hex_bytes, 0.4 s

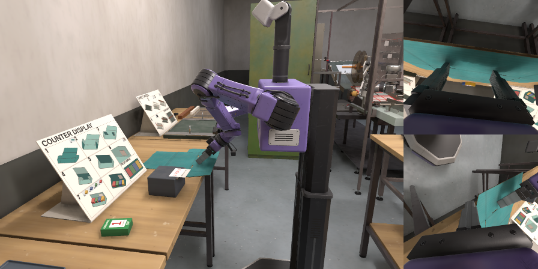R 79 477 1438, -21 76 -61, -8 -64 -77, 0. L -11 473 1269, -69 69 21, -28 0 -96, 94. Base. Camera 1374, -1 27 96, 100 3 0

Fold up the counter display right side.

80C7CC879800800800FFE800800800800800800000800800800
